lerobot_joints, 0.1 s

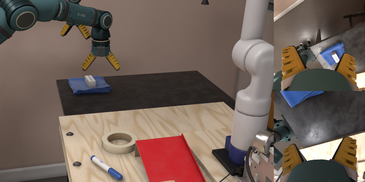R joints -16 48 9 70 -26 73 -47, 627 -1 138, 0 0 -100, 99 -17 0, 87. L joints 50 40 61 76 -55 87 -114, 580 398 172, 0 0 -100, 82 -57 -1, 87. Torso joints 128. Camera 366 -1428 629, 26 89 -37, 96 -27 3
{"right_j1.pos": -16.5, "right_j2.pos": 48.1, "right_j3.pos": 9.2, "right_j4.pos": 69.8, "right_j5.pos": -26.4, "right_j6.pos": 72.7, "right_j7.pos": -47.1, "right_grip.pos": 100, "left_j1.pos": 49.9, "left_j2.pos": 39.9, "left_j3.pos": 61.5, "left_j4.pos": 75.9, "left_j5.pos": -54.6, "left_j6.pos": 87.4, "left_j7.pos": -114.3, "left_grip.pos": 100, "t1.pos": 127.9}

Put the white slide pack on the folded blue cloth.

{"right_j1.pos": -16.0, "right_j2.pos": 47.9, "right_j3.pos": 9.1, "right_j4.pos": 69.8, "right_j5.pos": -26.4, "right_j6.pos": 72.8, "right_j7.pos": -47.4, "right_grip.pos": 100, "left_j1.pos": 49.9, "left_j2.pos": 40.0, "left_j3.pos": 61.5, "left_j4.pos": 75.9, "left_j5.pos": -54.6, "left_j6.pos": 87.5, "left_j7.pos": -114.3, "left_grip.pos": 100, "t1.pos": 127.9}
